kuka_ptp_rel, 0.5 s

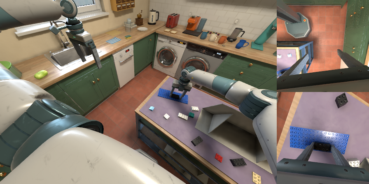R joints 80 7 -101 65 -94 74 49, 687 7 892, 0 0 -100, 19 -98 0, 73. L joints 13 106 -3 116 108 -92 25, 400 543 1205, 0 0 -100, 0 100 0, 128. Torso joints 810. Base. Camera 121 42 1530, 54 32 -78, 51 -86 0

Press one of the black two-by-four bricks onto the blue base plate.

R: PTP_REL {A1 1.74, A2 0.67, A3 0.68, A4 1.84, A5 0.85, A6 1.52, A7 0.78}
L: PTP_REL {A1 0.15, A2 -0.02, A3 -0.11, A4 0.03, A5 -0.01, A6 -0.02, A7 0.01}
